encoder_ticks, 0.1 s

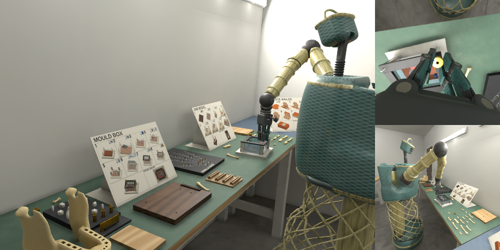R joints 138 37 33 140 -80 -49 -84, 476 -164 987, 0 0 -100, 27 96 0, 20. Torso joints 686. Base. Camera -396 1608 1487, 62 -75 -22, -76 -65 4
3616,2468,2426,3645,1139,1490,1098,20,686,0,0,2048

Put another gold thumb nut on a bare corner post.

3611,2466,2424,3642,1134,1493,1093,0,686,0,0,2048
